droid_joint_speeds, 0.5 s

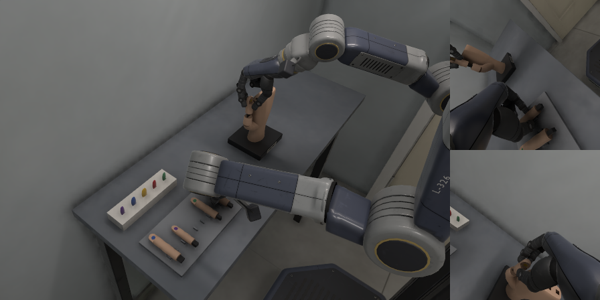R joints -12 7 -22 96 -17 -67 34, 461 -21 171, 5 4 -100, 100 5 5, 9, tips 15 36 123, 24 59 125, 5 60 125, -10 42 57, -20 38 54. L joints 31 4 -22 71 43 -73 -116, 410 158 24, 26 0 -97, -1 100 0, 4, tips 15 -33 124, 15 -61 126, 7 -43 69, -10 -41 61, -21 -40 55. Torso joints 746. Base. Camera 153 576 650, 38 -61 -69, -80 -59 9

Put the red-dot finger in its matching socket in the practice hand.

[0.00, 0.01, 0.00, -0.01, 0.00, 0.00, 0.00, 1.00, 0.000, 0.000, 0.000, 0.000, 0.000, 0.000, 0.000, 0.000, 0.000, 0.000, 0.000, 0.000, 0.000, 0.000, 0.000, 0.01, -0.02, 0.01, 0.14, -0.03, -0.10, 0.08, 1.00, -0.002, -0.002, 0.000, 0.000, 0.003, 0.000, 0.000, -0.001, -0.003, 0.000, -0.002, -0.002, 0.000, -0.001, -0.003, 0.000, 0.000, 0.000, 0.000]
